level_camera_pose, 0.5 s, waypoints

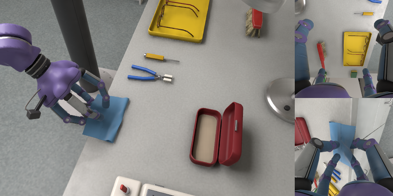R -145 597 390, 62 77 -16, -34 45 82, 39, tips 0 -29 179, 29 0 179, 0 29 179, -29 0 179. L 192 324 685, 0 100 0, -85 0 -53, 195, tips 0 110 179, 110 0 179, 0 -110 179, -110 0 179. Camera 622, 0 81 59, 100 0 0
R464649347562577484466545582039t500500500i500500500m500500500r500500500 L548581421500600500415500447195t500500500i500500500m500500500r500500500

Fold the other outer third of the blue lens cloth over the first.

R464650347562577484466545582014t500511496i485500494m500486494r515500494
